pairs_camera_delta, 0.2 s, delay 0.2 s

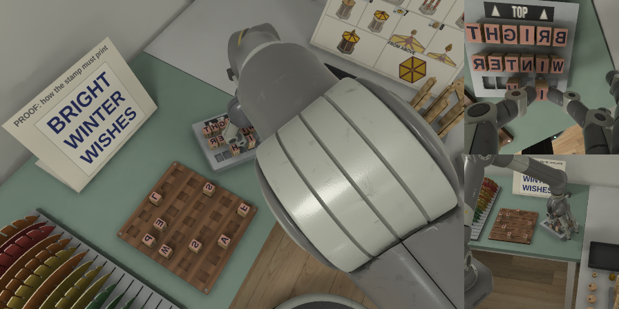R 46 -43 821, 1 46 89, 90 -39 19, 13, tips 0 -19 175, 30 95 177, 0 17 177, -30 95 176. Camera 749, 5 -49 -87

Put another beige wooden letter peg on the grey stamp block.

position x=-1 y=+4 z=+7 rotation rx=+0.1 ry=+0.0 rz=+0.0 grip=-13 thumb thumb_x=+0 thumb_y=+9 thumb_z=-3 index index_x=+0 index_y=+0 index_z=+0 middle middle_x=+0 middle_y=-14 middle_z=-5 ring ring_x=+0 ring_y=+0 ring_z=+0
